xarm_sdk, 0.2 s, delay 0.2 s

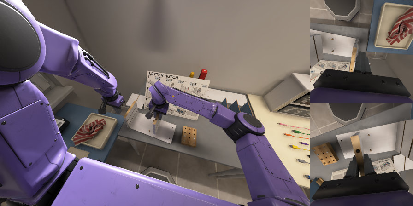R 429 74 172, 0 0 -100, 13 99 0, 19. L 387 295 208, 1 0 -100, 11 99 1, 0. Base. Head 14 52. Camera 123 18 697, 60 15 -79, 24 -97 0
right.set_servo_cartesian([429.4, 73.8, 172.3, -179.9, 0.3, 172.5])
right.set_gripper_position(171)
left.set_servo_cartesian([387.4, 294.5, 208.4, 179.7, 0.4, 173.7])
left.set_gripper_position(0)
base.move(0.0, 0.0, 0.0)
head.move(14.1, 52.0)

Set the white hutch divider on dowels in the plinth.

right.set_servo_cartesian([429.5, 88.4, 168.0, -179.8, 0.3, 172.5])
right.set_gripper_position(0)
left.set_servo_cartesian([387.2, 294.7, 208.4, 179.7, 0.4, 173.8])
base.move(-0.1, 0.0, 0.0)
